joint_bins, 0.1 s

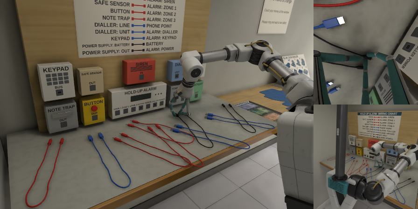R joints 130 28 -110 96 -88 79 -95, 649 -69 12, 32 -12 -94, 88 -32 34, 15, tips 0 -19 167, 10 4 201, -10 5 201. Torso joints 175. Base. Camera -26 717 495, 67 -63 -39, -67 -74 5

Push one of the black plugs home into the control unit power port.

132 129 131 127 131 131 122 0 128 128 128 128 128 128 128 128 128 128 128 128 128
